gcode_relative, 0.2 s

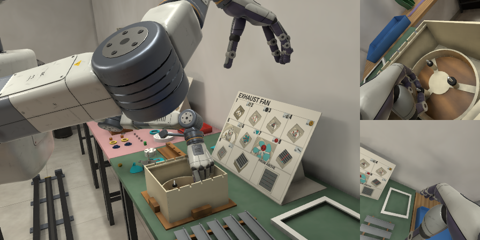R 623 -123 1260, 0 0 -100, 100 0 0, 96, tips 15 -12 123, 21 106 124, 4 106 125, -13 107 122, -28 104 102. L 529 132 836, 2 -4 -100, 2 100 -4, 3, tips 18 -33 106, 19 -59 108, 7 -45 63, -10 -43 56, -22 -41 51. Base. Camera 353 -762 1346, 14 95 -29, 98 -17 -8

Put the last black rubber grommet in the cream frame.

T2 G91 G1 X-0.3 Y0.3 Z-0.5 A-0.2 B-0.4 C0.0 S0.4
